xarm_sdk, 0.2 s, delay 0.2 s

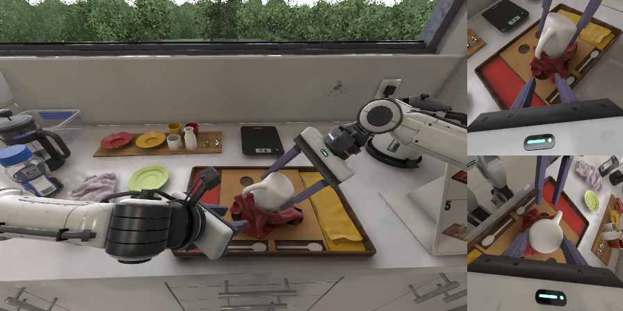R 455 -128 102, 3 61 -79, 83 43 36, 76. L 403 -16 68, 49 -44 -75, -67 -74 0, 52. Base. Head -3 39. Camera 156 -5 463, 78 -4 -63, -5 -100 0
right.set_servo_cartesian([455.0, -127.7, 102.3, 155.5, -29.6, 130.2])
right.set_gripper_position(502)
left.set_servo_cartesian([403.0, -15.7, 68.1, 179.9, -41.3, -41.8])
left.set_gripper_position(344)
base.move(0.0, 0.0, 0.0)
head.move(-3.0, 39.0)

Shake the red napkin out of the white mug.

right.set_servo_cartesian([450.1, -116.5, 100.5, 163.3, -29.0, 115.4])
right.set_gripper_position(443)
left.set_servo_cartesian([393.3, -10.6, 74.0, 180.2, -40.0, -43.8])
left.set_gripper_position(370)
base.move(-0.1, 0.1, 0.0)
